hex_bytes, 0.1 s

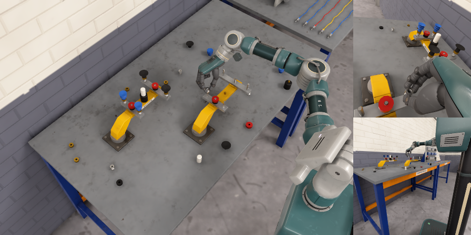R 111 1131 950, 0 93 -36, -99 -6 -16, 8, tips 15 35 125, 24 58 125, 6 58 125, -10 43 56, -22 42 51. Base. Camera 2155, -1 82 58, 100 2 0

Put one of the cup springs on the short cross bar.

7F180181D800800800FFF800800800800800800800800800800800800800800800800800800
